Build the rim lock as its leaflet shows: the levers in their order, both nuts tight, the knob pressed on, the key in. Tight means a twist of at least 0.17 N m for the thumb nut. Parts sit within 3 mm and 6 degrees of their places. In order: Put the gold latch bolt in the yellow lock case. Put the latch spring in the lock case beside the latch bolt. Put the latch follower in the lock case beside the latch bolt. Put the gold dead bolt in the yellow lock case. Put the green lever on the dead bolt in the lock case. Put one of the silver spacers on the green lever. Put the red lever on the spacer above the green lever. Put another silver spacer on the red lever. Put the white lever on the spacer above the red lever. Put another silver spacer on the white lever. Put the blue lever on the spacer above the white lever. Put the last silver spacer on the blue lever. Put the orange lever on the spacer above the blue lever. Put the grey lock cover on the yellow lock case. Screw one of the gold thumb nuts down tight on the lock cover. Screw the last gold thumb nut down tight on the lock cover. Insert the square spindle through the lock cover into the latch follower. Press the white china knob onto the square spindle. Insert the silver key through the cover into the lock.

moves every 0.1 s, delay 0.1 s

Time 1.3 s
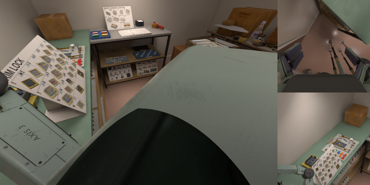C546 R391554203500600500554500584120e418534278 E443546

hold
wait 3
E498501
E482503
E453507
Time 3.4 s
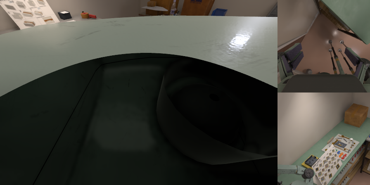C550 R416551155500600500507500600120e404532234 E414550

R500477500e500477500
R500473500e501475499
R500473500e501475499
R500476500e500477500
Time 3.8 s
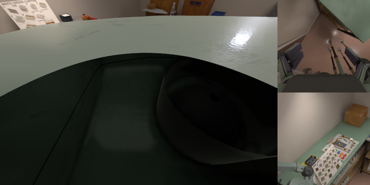C550 R416550155500600500507500600120e404532233 E414550

R500478500e500477500
R500479500e500478500
R500477500e500477500
R500477500e500477500
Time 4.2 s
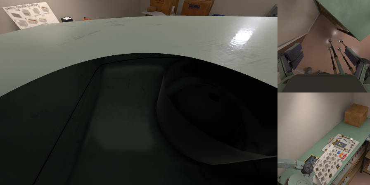C550 R416550155500600500507500600120e404532233 E414550

R501480500e499479500
R500485500e498482501
R500492500
hold
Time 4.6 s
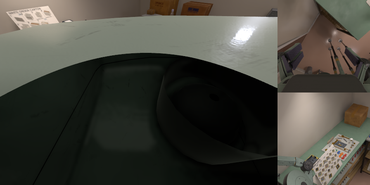C550 R416552155500600500507500600120e403533234 E414550

hold
hold
hold
hold
B500498500
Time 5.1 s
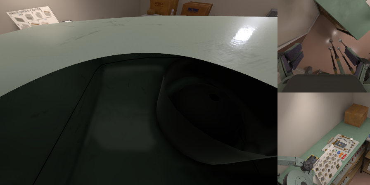C550 R416552155500600500507500600120e404533234 E414550

B500495500
B500491500
B499487500
B499482500
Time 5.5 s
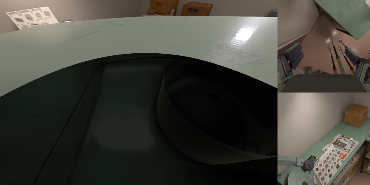C550 R416552155500600500507500600120e404533234 E414550

B499478500
B499475500
B498471500
B498468500
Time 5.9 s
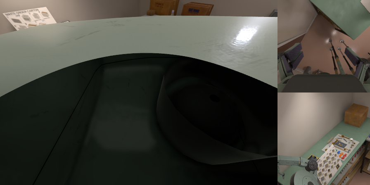C550 R416552155500600500507500600120e404533234 E414550

B498465500
B499463500
B499460500
B498458500
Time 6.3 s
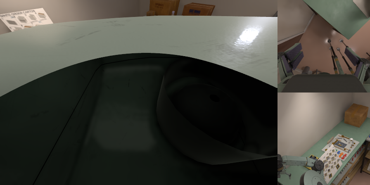C550 R416552155500600500507500600120e404533234 E414550

B498457500
B498456500
B498455500
B497454500
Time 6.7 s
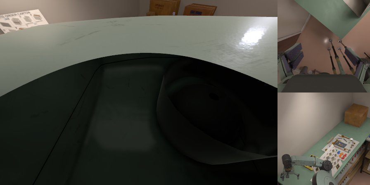C550 R416552155500600500507500600120e404533234 E414550

B498453500
B498453500
B498455500
B498456500
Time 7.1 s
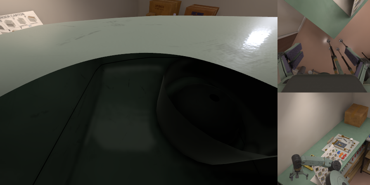C550 R416552155500600500507500600120e404533234 E414550

B498457500
B498459500
B498460500
B498463500
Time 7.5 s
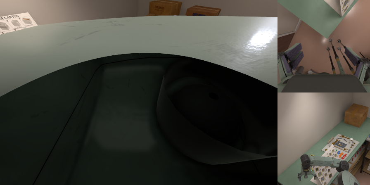C550 R416552155500600500507500600120e404533234 E414550

B498466500
B499470500
B499473500
B499477500
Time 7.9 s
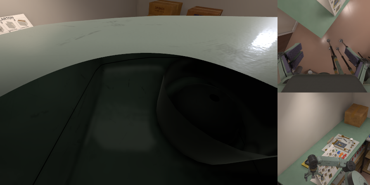C551 R416552155500600500507500600120e404533233 E414550

B499480500
B499484500
B499488500
B500493500
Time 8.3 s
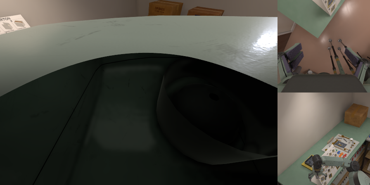C551 R416552155500600500507500600120e404533233 E414550

B500496500
B504497500
B511494500
B521488500
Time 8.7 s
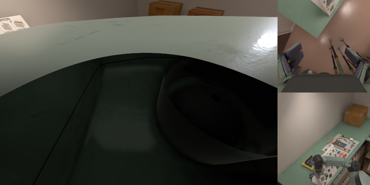C550 R416552155500600500507500600120e403533234 E414550

B529482500
B537477500
B544473500
B550470500
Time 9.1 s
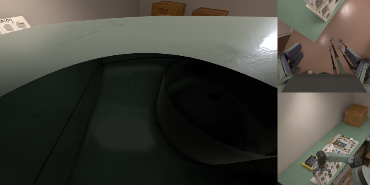C550 R416552155500600500507500600120e404533234 E414550

B556466500
B559464500
B560463500
B562463500
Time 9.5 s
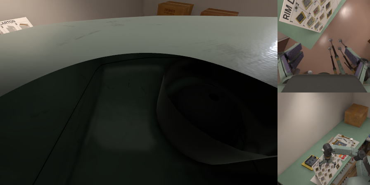C550 R416552155500600500507500600120e403533234 E414550

B560464500
B560464500
B555467500
B552469500
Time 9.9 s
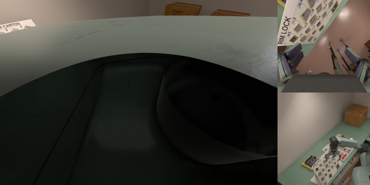C550 R416552155500600500507500600120e404533233 E414550

B546473500
B539477500
B530482500
B522486500
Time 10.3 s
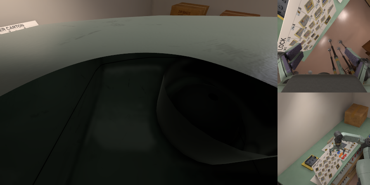C550 R416552155500600500507500600120e404533234 E414550

B513492500
hold
R501500499
hold
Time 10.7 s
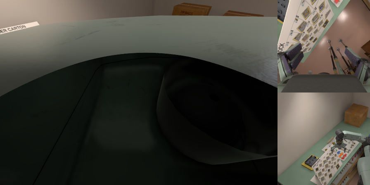C550 R416552155500600500507500600120e404533234 E414550

hold
hold
hold
hold
E503499
